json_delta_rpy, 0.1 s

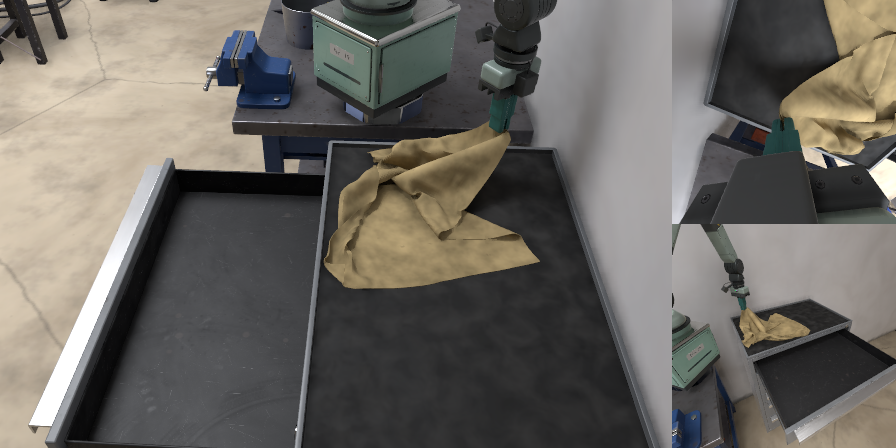R 387 -99 228, 0 0 -100, -13 -99 0, 3. Camera 885 -938 850, -55 48 -68, 67 75 0

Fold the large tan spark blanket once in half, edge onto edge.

{"arm": {"position": {"x": 3.1, "y": 11.1, "z": -9.1}, "rotation": {"roll": -0.2, "pitch": 0.2, "yaw": 4.2}, "grip": 0.05}}
